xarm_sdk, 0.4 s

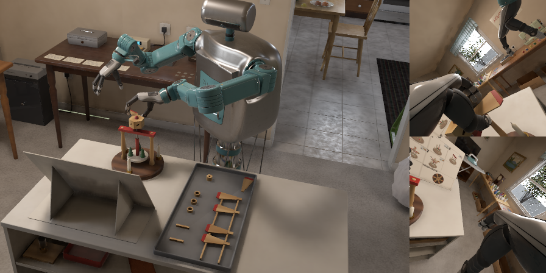R 484 -295 230, 0 0 -100, 100 0 0, 96, tips 15 -12 123, 21 106 124, 4 106 125. L 474 -55 219, 47 -20 -86, -79 33 -51, 43, tips 15 -18 124, 22 -76 125, 4 -76 125. Base. Camera 1205 1465 1157, -50 -69 -53, -83 56 6
right.set_servo_cartesian([484.4, -295.1, 230.4, 180.0, 0.0, 90.0])
right.set_gripper_position(850)
right.move_thumb(15.0, -11.9, 123.1)
right.move_index(21.2, 105.6, 124.3)
right.move_middle(4.0, 106.2, 125.3)
left.set_servo_cartesian([474.0, -55.2, 219.2, -149.3, -0.3, -112.8])
left.set_gripper_position(382)
left.move_thumb(15.4, -17.9, 123.9)
left.move_index(21.8, -76.0, 125.4)
left.move_middle(4.1, -76.0, 125.4)
base.move(0.0, 0.0, 0.0)

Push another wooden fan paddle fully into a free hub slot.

left.set_servo_cartesian([466.6, -52.5, 234.2, -149.3, -0.3, -112.8])
left.set_gripper_position(395)
left.move_thumb(15.5, -16.8, 123.9)
left.move_index(20.8, -76.4, 125.4)
left.move_middle(4.1, -77.2, 125.3)
base.move(0.1, 0.0, 0.0)
